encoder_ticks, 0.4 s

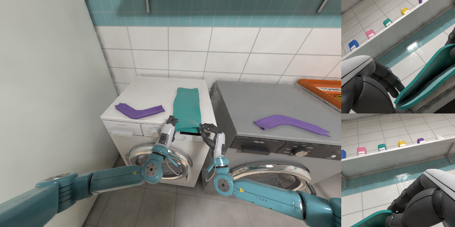R joints 60 36 -93 100 -80 -73 172, 572 -74 23, 75 66 0, 45 -51 74, 0, tips 14 36 125, 21 51 126, 3 50 127. L joints 46 28 -72 110 -62 -64 97, 580 49 3, 89 -18 -43, -44 0 -90, 32, tips 15 -23 124, 21 -70 125, 5 -70 125. Torso joints 185. Base. Head 9 40. Camera 207 13 396, 76 11 -65, 15 -99 0
2726,2461,992,3190,1139,1215,4010,0,14,36,125,21,51,126,3,50,127,2574,2368,1224,3302,1339,1319,3150,32,15,-23,124,21,-70,125,5,-70,125,185,0,0,2048,2145,2505

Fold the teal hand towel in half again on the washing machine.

2727,2462,992,3192,1139,1215,4009,0,16,54,120,21,40,122,4,43,123,2586,2351,1208,3299,1344,1301,3141,37,15,-21,124,21,-73,125,5,-73,125,184,0,0,2048,2144,2505
